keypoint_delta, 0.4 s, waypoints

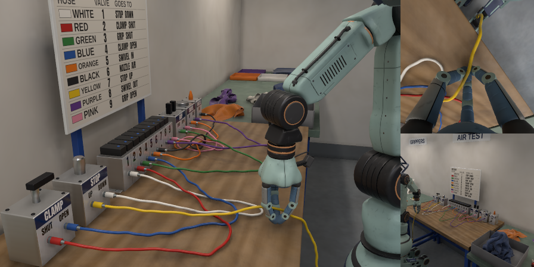R 172 434 735, 0 100 0, 4 0 -100, 0, tips 0 -4 147, 5 4 149, -5 3 149. Base. Camera 461, 0 30 95, 100 1 0

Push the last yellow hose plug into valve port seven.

R488450520510499557522498444t500532476i460476456m540476456 B500500500
